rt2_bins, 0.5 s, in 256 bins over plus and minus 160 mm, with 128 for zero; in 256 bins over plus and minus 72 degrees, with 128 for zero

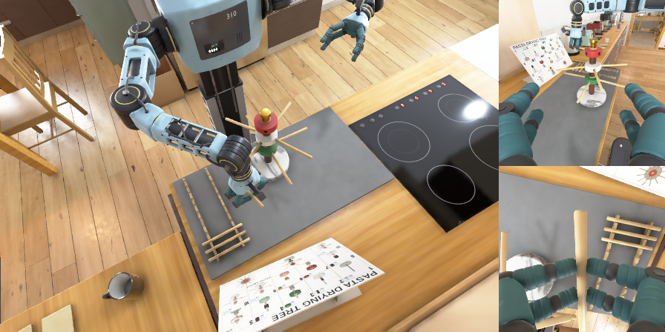R 595 -160 219, 8 3 -100, 22 -98 -1, 5, tips 19 -11 108, 19 10 108, -19 11 108, -19 -10 108. L 320 332 347, 41 -87 -27, -91 -42 -4, 100, tips 19 58 131, 19 -58 131, -19 -58 131, -19 58 131. Base. Camera 886 -229 939, -46 14 -88, 44 89 -9

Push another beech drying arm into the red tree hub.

0 104 173 154 132 134 78 255 128 128 128 128 128 128 128 128 128 128 128 128 128 128 128 128 128 128 27 128 128 128 128 128 128 128 128 128 128 128 128 128 128 128
